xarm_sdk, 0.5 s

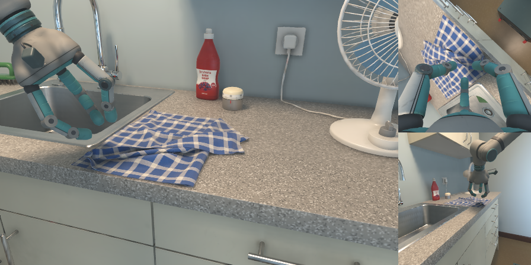R 472 24 998, 21 -47 -86, -7 87 -49, 42, tips 0 -31 179, 26 15 179, -26 15 179. Camera 11 -316 1202, 88 26 -39, 29 -96 1
arm.set_servo_cartesian([471.7, 24.3, 998.0, -150.0, 8.5, -170.7])
arm.set_gripper_position(191)
arm.move_thumb(0.0, -31.0, 178.7)
arm.move_index(26.4, 15.2, 178.6)
arm.move_middle(-26.2, 14.9, 178.6)

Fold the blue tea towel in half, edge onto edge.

arm.set_servo_cartesian([530.4, -67.9, 1003.7, -165.4, 7.8, -182.9])
arm.set_gripper_position(193)
arm.move_thumb(0.0, -31.1, 178.7)
arm.move_index(26.7, 15.1, 178.5)
arm.move_middle(-26.7, 15.0, 178.5)
